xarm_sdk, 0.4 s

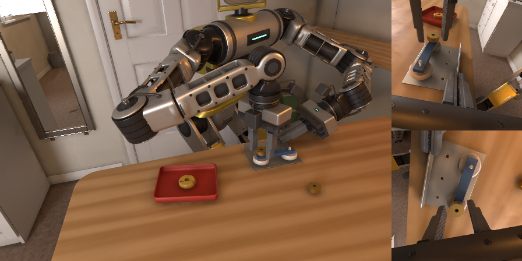R 322 -271 823, 0 -1 -100, 100 -6 1, 39. L 316 -165 802, -50 -74 -45, -83 56 0, 3. Base. Camera 612 -709 1189, -67 55 -51, 67 73 -9
right.set_servo_cartesian([321.7, -271.2, 823.3, 179.7, 0.4, 86.4])
right.set_gripper_position(300)
left.set_servo_cartesian([316.3, -164.8, 802.0, -179.7, -63.3, -124.0])
left.set_gripper_position(20)
base.move(0.0, 0.0, 0.0)

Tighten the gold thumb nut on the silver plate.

right.set_servo_cartesian([321.8, -271.8, 823.3, 179.7, 0.4, 86.1])
right.set_gripper_position(269)
left.set_servo_cartesian([316.1, -164.5, 802.1, -179.6, -63.3, -124.1])
left.set_gripper_position(4)
